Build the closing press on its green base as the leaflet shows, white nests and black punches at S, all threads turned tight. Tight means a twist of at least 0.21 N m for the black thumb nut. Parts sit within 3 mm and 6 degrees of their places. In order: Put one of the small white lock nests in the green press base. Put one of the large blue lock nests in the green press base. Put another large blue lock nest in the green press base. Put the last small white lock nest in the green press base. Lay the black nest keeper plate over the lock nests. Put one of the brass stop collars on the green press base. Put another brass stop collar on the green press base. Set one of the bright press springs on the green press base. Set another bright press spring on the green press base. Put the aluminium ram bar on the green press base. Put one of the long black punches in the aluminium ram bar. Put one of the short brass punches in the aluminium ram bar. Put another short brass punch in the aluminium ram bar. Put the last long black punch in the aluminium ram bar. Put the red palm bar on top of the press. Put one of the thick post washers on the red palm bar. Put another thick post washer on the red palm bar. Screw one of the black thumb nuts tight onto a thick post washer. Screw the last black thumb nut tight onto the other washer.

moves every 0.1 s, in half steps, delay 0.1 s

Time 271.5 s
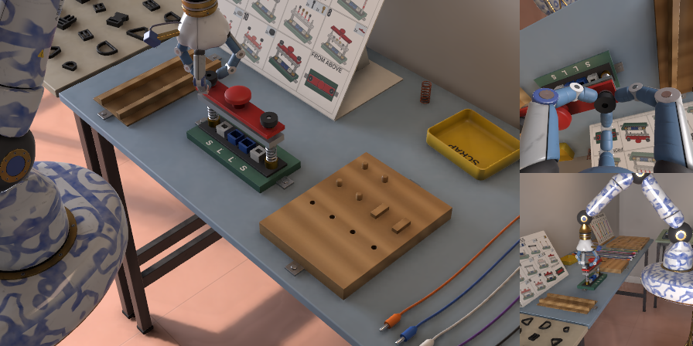C542 R467717553501600499495501600027t500477631i520510631m482511631e438604496

R498500500498394500500m502499499
R498500500498392502500t500501499
R500500500498392502500m501499499
R500500500500394502500
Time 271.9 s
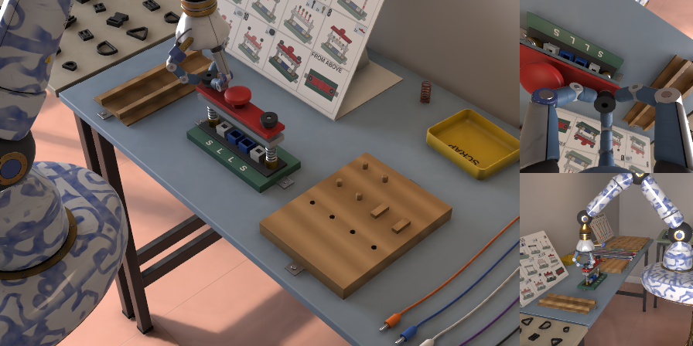C542 R467717553501600499432501574027t500477631i520510631m483510630e442605494

R500500500500394500500
R500500500500392500500m501499500
R500500500498394500500m501500500
R500500500498394500500m500500501
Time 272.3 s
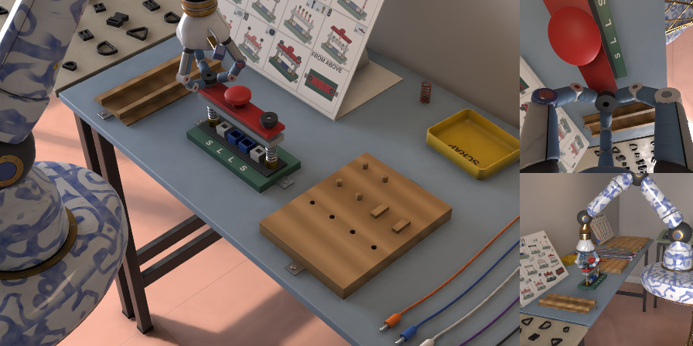C542 R467717553501600499400501505027t500478631i520511632m483509630e447606490

R500500500498394500500i500499500m499501501
R500500500498392502500
R500500500500400502500t500502502i501501501m499502502
R500500500500438500500t500502500i496498498m503499499
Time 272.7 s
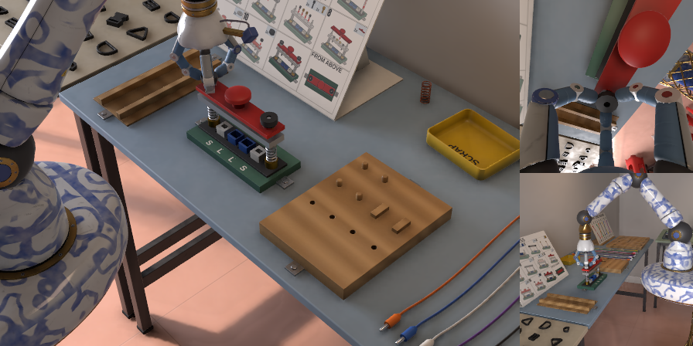C542 R467717553501600499433499426028t500478631i521511632m482510631e454610487

Rt500509496i485492491m513493492
Rt500515490i478488482m521488483
R500500500500510500500t500512493i482490488m516491489
R500498500502546500500t500510495i484492490m513492491
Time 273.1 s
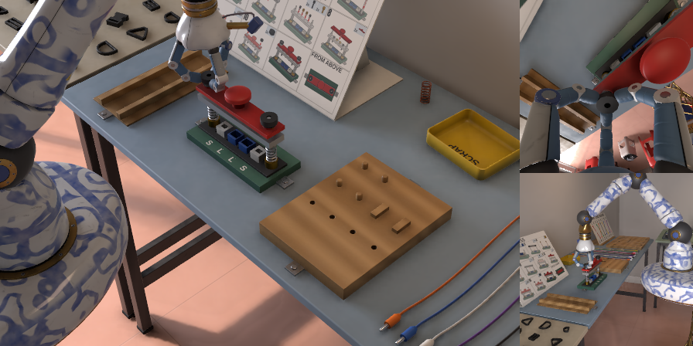C542 R467717553501600499447500415022t500481630i518510631m485509630e455610486

R500498500502584500500t500508496i486493492m511494493
R498498500502604500500t500509495m512493492
R498498500500608500500i485492490
R498498500500608500500t500510494i484492490m513493491
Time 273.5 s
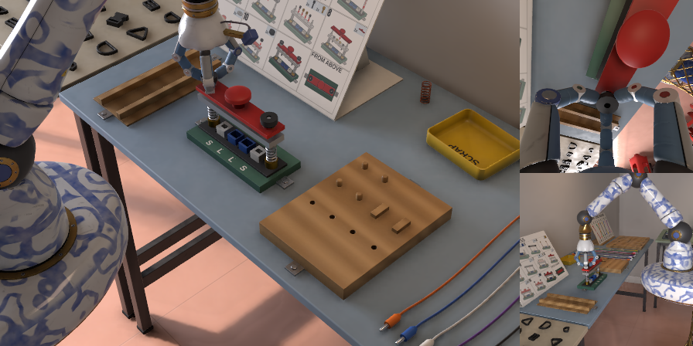C542 R467717554501600500412500452023t500480631i519510631m485509630e451608488

R498498500502606500500
R498498500502606498500i485493491
R498498500500608498500i486493491m512493492
R496498500500608500500t500509494
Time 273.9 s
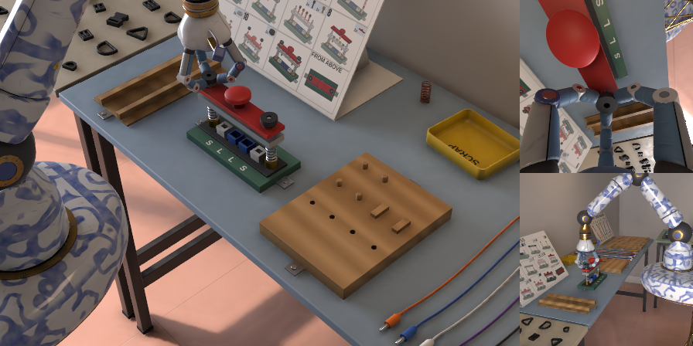C542 R468717553501600500404501527022t500480631i518509631m484509631e446606491

R496498502502608500500i487494492
R496498502502606500500m512494492
R496498502500606500500
R496498502500606500500
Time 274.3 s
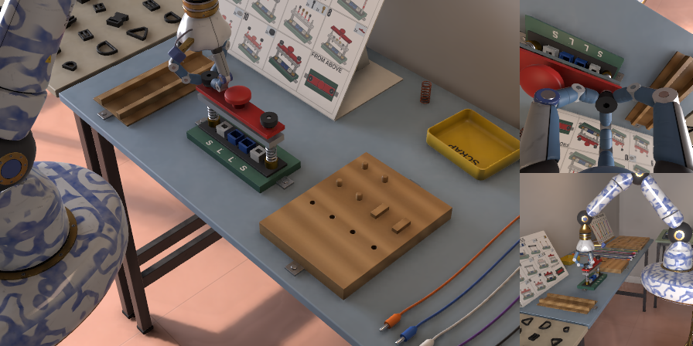C542 R468717553501600499461501592023t500480631i518509631m484508631e439604495

R496498502502608498500
R496498502502608498500
R496498502502606500500
R498498504500606500500
